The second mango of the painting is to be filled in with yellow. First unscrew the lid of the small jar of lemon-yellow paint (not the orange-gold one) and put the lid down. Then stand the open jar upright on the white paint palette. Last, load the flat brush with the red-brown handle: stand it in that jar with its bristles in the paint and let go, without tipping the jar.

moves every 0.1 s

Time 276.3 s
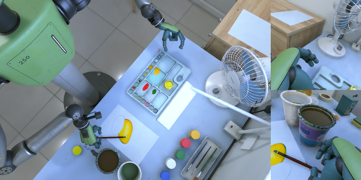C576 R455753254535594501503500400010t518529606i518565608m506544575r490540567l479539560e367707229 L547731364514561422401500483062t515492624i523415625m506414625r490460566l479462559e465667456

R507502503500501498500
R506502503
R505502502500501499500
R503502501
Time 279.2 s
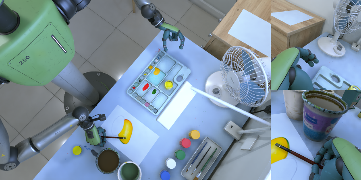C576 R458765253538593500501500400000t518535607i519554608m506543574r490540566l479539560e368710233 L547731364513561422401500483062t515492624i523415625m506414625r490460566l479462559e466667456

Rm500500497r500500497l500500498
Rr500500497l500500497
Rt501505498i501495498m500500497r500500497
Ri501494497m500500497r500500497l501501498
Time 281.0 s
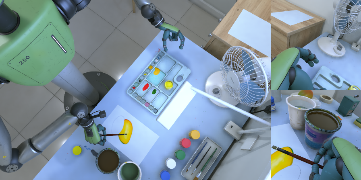C576 R460751255538593500501500400000t518536606i519553608m507545563r490543556l478542551e372709231 L547731364513561422401500483062t515492624i523415625m506414625r490460566l479462559e466667456

R503498501498498501500
R506496502496496501500
R511493503494493501500
R515491505492490502500
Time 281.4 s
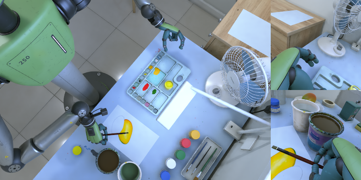C576 R463749256536593497507494400000t518536606i519553608m507545563r490543555l478542551e375708231 L547731364513561422401500483062t515492624i523415625m506414625r490460566l479462559e466667456

R518489506490487503500
R519487507489486503500e523493495
R520487507488486502500e524491495
R520487507488486502500
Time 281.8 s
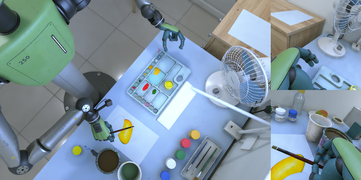C576 R471744258533594489528479406000t518536606i519553608m507545563r490543555l478542551e385706229 L547731364513561422401500483062t515492624i523415625m506414625r490460566l479462559e466667456

R521487507489485502500
R520487507489485503500
R520487507488486503500
R520487508488486502500
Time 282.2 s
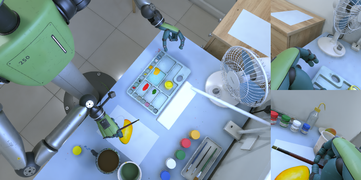C576 R480738261532592479549465420000t518536606i519553608m507545563r490543555l478542551e393702228 L547731364513561422401500483062t515492624i523415625m506414625r490460566l479462559e466667456

R520488508489486502500e520487496
R520488508489485503500e520485495
R520489509489485503500e519486497
R520489510489486502500e519487498
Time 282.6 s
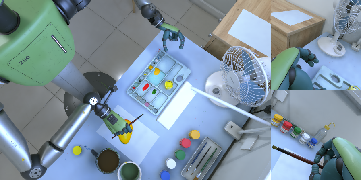C576 R489733264534589471566455440000t518536606i519553608m507545563r490543555l478542551e402696226 L547731364513561422401500483062t515492624i523415625m506414625r490460566l479462559e466667456

R521489511488486502500
R520490512488485503500
R520491512489485503500
R520491513489486502500
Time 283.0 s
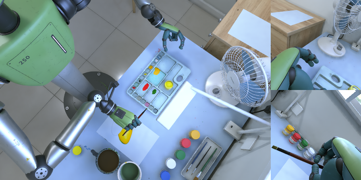C576 R498728268537585463579450465000t518536606i519553608m507545563r490543555l478542551e410690226 L547731364513561422401500483062t515492624i523415625m506414625r490460566l479462559e466667456

R520491514488486502500e520483501
R520492516489485502500
R521492516489485503500
R521493517489485503500
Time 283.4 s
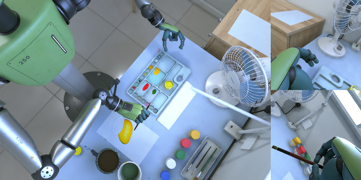C576 R508724275543579456586449492000t518536606i519553608m507545563r490543555l478542551e419683227 L547731364513561422401500483062t515492624i523415625m506414625r490460566l479462559e466667456

R521494518489486503500e520483506
R521494519488486502500t500506497i501494496e521482507
R521494520488485502500t500507497i501493496e520483508
R521495521489485503500t500506497i501494496e519484510
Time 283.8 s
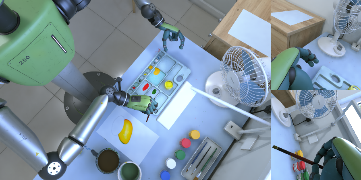C576 R518722283549573452587454520000t518536606i519553608m507545563r490543555l478542551e428676230 L547731364513561422401500483062t515492624i523415625m506414625r490460566l479462559e466667456

R521496523489485503500t501507497i502493496e520483512
R521496524489486503500t501508496i502492495e520483514
R522496524489486503500t501509495i501491494e520483515
R522496523489485502500t501511494i500490493e519482515
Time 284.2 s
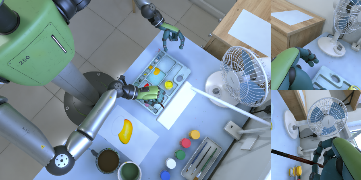C576 R528720293556567452582465546000t517536607i523552608m507545563r490543555l478542551e437669236 L547731364513561422401500483062t515492624i523415625m506414625r490460566l479462559e466667456

R521496524488485502500t502512493i498490493e516486516
R521497524488485503500e512496516
R521497524489486503500e509503516
R521497523489486503500e508505516
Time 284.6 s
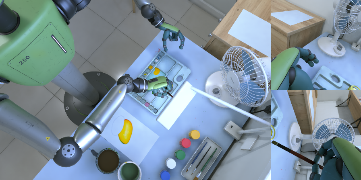C576 R538718303564561453570479568000t517537606i520552608m507545563r490543555l478542551e443666243 L547731364513561422401500483062t515492624i523415625m506414625r490460566l479462559e466667456

R522497524489485503500e509503517
R521497523489485502500e510500518
R518497520490487502500e510498518
R516497517492489502500e509496517
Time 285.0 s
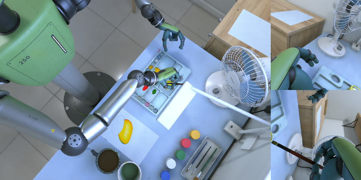C576 R547717313571556457555495584000t517537606i520553608m507545563r490543555l478542551e448666251 L547731364513561422401500483062t515492624i523415625m506414625r490460566l479462559e466667456

R512497513494492501500e507496513
R508498509496494501500t502509495i501491494e505497509
R504499504t502506497i501494496e502499504
Rt502505498i500495497
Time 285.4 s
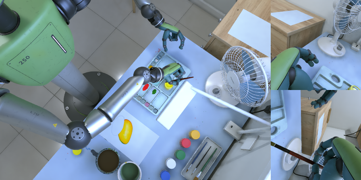C576 R551716317574555460547501588000t518536606i521552608m507545563r490543555l478542551e450664255 L547731364513561422401500483062t515492624i523415625m506414625r490460566l479462559e466667456

Rt501505498i499495496
hold
hold
R499502501499500497500
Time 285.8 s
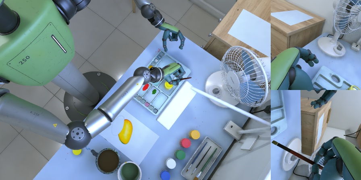C576 R551716317574555460547501588000t518536606i519553608m507545563r490543555l478542551e450665255 L547731364513561422401500483062t515492624i523415625m506414625r490460566l479462559e466667456

R499504501499501495500e494519500
R499504501499501494500e491526501
R499504501498501493500e490527501
R499504501498501492500e489527502
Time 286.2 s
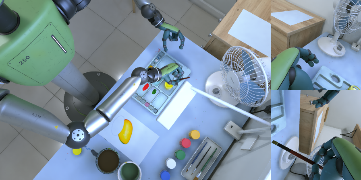C576 R551717318577548458548499588000t518536606i519553608m507545563r490543555l478542551e447674255 L547731364513561422401500483062t515492624i523415625m506414625r490460566l479462559e466667456

R499505500499501492500e489526503
R499505500499501492500e488526504
R498505501498500492500e488526505
R498505501498500492500e487525507
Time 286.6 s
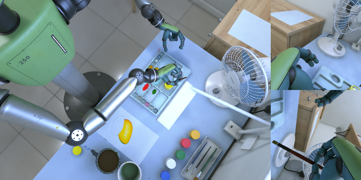C576 R551719318582537456549495587000t518536606i519553608m507545563r490543555l478542551e442685257 L547731364513561422401500483062t515492624i523415625m506414625r490460566l479462559e466667456

R499506500499501492500e487524508
R499510500e488523510
R499514500
R499515501
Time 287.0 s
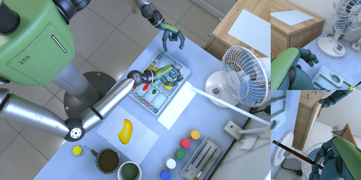C576 R550723318584531455549493587000t518536606i519553608m507545563r490543555l478542551e437694261 L547731364513561422401500483062t515492624i523415625m506414625r490460566l479462559e466667456

R499514501501500501500
R499513501501500502500
R499513501501500502500
R499513500501500502500
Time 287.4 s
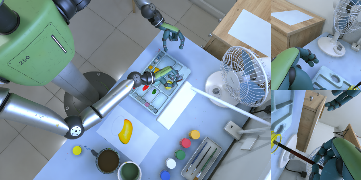C576 R550729318583533456549493587000t518536606i519553608m507545563r490543555l478542551e436697263 L547731364513561422401500483062t515492624i523415625m506414625r490460566l479462559e466667456

R499513500501500502500
R500512500501500502500
R500511501501500502500
R499507500
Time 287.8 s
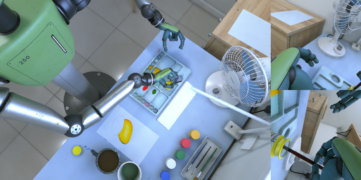C576 R550734318582536456549493587000t518536606i519553608m507545563r490543555l478542551e435699265 L547731364513561422401500483062t515492624i523415625m506414625r490460566l479462559e466667456

hold
hold
hold
hold
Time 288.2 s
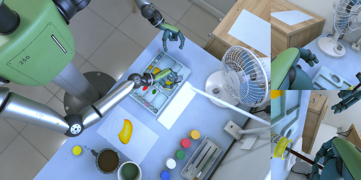C576 R550735318582537456550493587000t518536606i519553608m507545563r490543555l478542551e435699265 L547731364513561422401500483062t515492624i523415625m506414625r490460566l479462559e466667456

Rt500503499i500497499
Rt499500500i500499500
Rt500499500i500501500
Rt500498500i500502500
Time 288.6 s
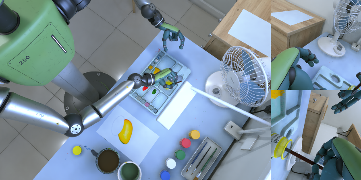C576 R550735318582537456550493587000t517535607i519553608m507545563r490543555l478542551e435699265 L547731364513561422401500483062t515492624i523415625m506414625r490460566l479462559e466667456

Rt501497500i500503500
Rt501496500i500505500m500500501r500499501l500500501
Rt500492501i499511499m500499505r500498504l501498503
Rt499491499i498514499m500498507l501497504
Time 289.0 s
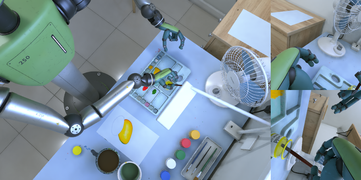C576 R550735318582537456550493587007t518530607i519560608m507544565r490542557l478541552e435699265 L547731364513561422401500483062t515492624i523415625m506414625r490460566l479462559e466667456

Rt499492500m500499507r500499506l500499503
Rt499496500m500500506l500500502
Rr500500502l500500502
Rr500500502
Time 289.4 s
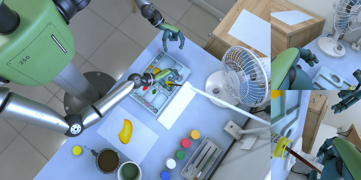C576 R550735318582537456550493587019t517523607i517570607m507543573r490541563l478540556e435699265 L547731364513561422401500483062t515492624i523415625m506414625r490460566l479462559e466667456

Rm500500501r500500502l500500502
Rr500500502
Rr500500502l500500502
hold
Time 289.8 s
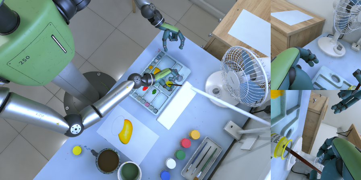C576 R550735318582537456550493587019t517523607i517570607m507543574r490541565l478540558e435699265 L547731364513561422401500483062t515492624i523415625m506414625r490460566l479462559e466667456

Rr500499501l501500501
hold
R498498502l501499501
R493496504
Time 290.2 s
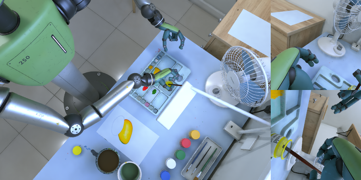C576 R549735318582537456549493587019t517523607i517570607m507543574r490540566l479539559e435699265 L547731364513561422401500483062t515492624i523415625m506414625r490460566l479462559e466667456

R488495505
R485494507
R482492508
R477491506e488508492
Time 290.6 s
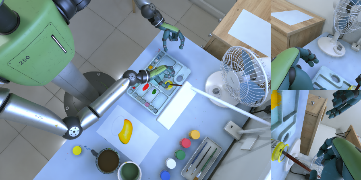C576 R543732321582537456549493587019t517523607i517570607m507543574r490540566l479539560e432700262 L547731364513561422401500483062t515492624i523415625m506414625r490460566l479462559e466667456

R473491503e484512490
R469490500
R468490497
R469492496
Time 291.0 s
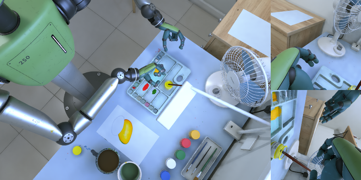C576 R530728322582537456549493587019t517523607i517570607m506543574r490540566l479539560e425704256 L547731364513561422401500483062t515492624i523415625m506414625r490460566l479462559e466667456

R475493497
R482494498
R490497499
R496499499
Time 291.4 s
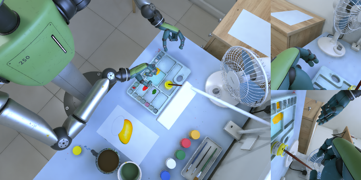C576 R521725321582537456549493587019t517523607i517570607m507543574r490540566l479539560e420706252 L547731364513561422401500483062t515492624i523415625m506414625r490460566l479462559e466667456

hold
hold
hold
hold
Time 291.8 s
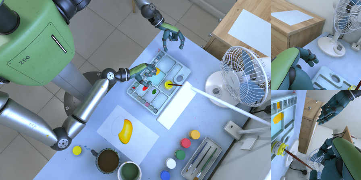C576 R521725321582537456550493587019t517523607i517570607m506543574r490540566l479539560e420706252 L547731364513561422401500483062t515492624i523415625m506414625r490460566l479462559e466667456

hold
hold
hold
hold
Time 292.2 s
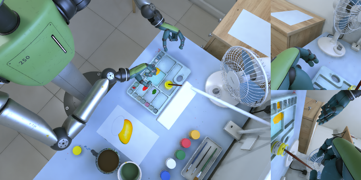C576 R521725321582537456550493587019t517523607i517570607m507543574r490540566l479539560e420706252 L547731364513561422401500483062t515492624i523415625m506414625r490460566l479462559e466667456

hold
hold
hold
hold
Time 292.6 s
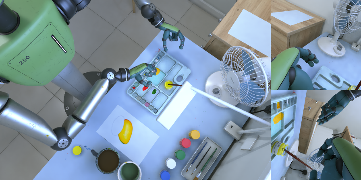C576 R521725321582537456550493587019t517523607i517570607m506543574r490540566l479539560e420706252 L547731364513561422401500483062t515492624i523415625m506414625r490460566l479462559e466667456

hold
hold
